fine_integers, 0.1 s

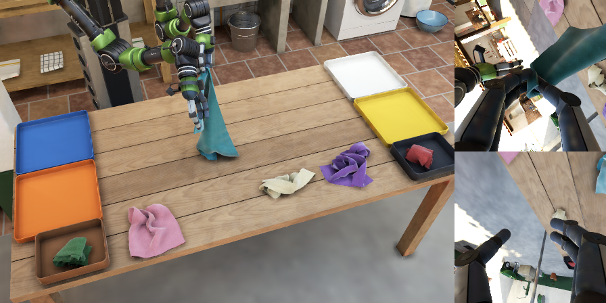R 759 -46 417, 42 0 -91, -64 71 -30, 59, tips 0 -39 145, 12 38 146, -12 37 147. L 566 101 436, 68 -61 -40, 5 59 -81, 0, tips 0 8 146, 12 -4 148, -12 -6 148. Base. Camera 1622 -606 1393, -53 41 -74, 62 79 0
75856,-4612,41651,-10438,25223,-2322,5944,0,-3899,14535,1151,3769,14649,-1152,3739,14665,56643,10125,43578,-3751,21467,-11240,0,0,824,14650,1151,-396,14789,-1152,-578,14784,0,0,0

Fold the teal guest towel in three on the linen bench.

75850,-4609,41654,-10439,25224,-2325,5930,0,-3930,14572,1151,3807,14633,-1151,3725,14636,56634,10124,43584,-3747,21467,-11235,0,0,-341,14128,1151,548,14373,-1151,269,14420,15,-1,0
